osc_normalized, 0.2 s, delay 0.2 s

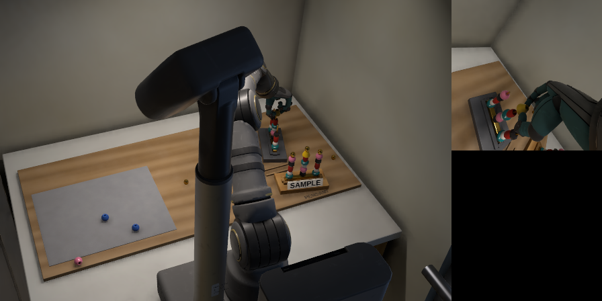R 538 -289 135, -7 -2 -100, 12 -99 1, 7, tips 15 25 91, 16 50 92, 6 38 54. Base. Camera -589 386 1160, 68 -31 -67, -38 -92 5

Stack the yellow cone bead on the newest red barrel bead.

[0.000, 0.000, -0.047, 0.000, 0.000, 0.000, 1.00, 0.000, 0.000, 0.000, 0.000, 0.000, 0.000, 0.000, 0.000, 0.000, 0.000, 0.000, 0.000]
